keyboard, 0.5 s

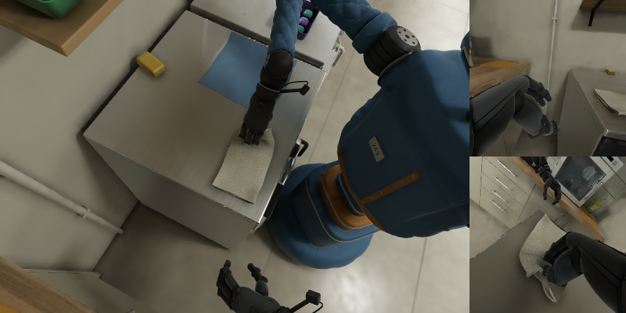R 133 746 389, -1 100 -2, -42 -3 -91, 1, tips 18 43 120, 25 61 124, 6 61 124, -14 58 121. L 82 743 19, -16 69 71, 98 22 1, 43, tips 17 -17 123, 26 -77 124, 6 -77 124, -15 -77 121. Camera 1618, 9 92 39, 100 -9 0

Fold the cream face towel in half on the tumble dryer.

R> a6 r27 s14 x1 thumb 0 2 -1 index -1 -2 -1 middle 0 -1 0 ring 0 -2 0 L> x1
